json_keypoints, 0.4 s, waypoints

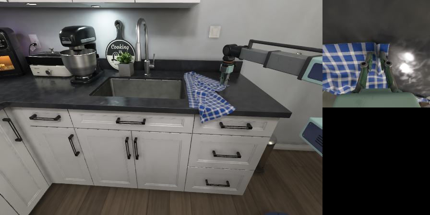R 715 342 931, 2 -3 -100, -78 -63 0, 20. Base. Camera -342 736 1314, 87 5 -50, 6 -100 1
{"arm": {"points": [712.9, 345.2, 1050.7, 731.1, 354.5, 930.8, 699.7, 329.2, 930.8]}, "base": [0.0, 0.0, 0.000]}

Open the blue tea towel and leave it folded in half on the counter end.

{"arm": {"points": [715.2, 347.0, 1061.9, 729.0, 352.4, 942.0, 707.3, 334.8, 942.0]}, "base": [0.0, 0.1, 0.000]}
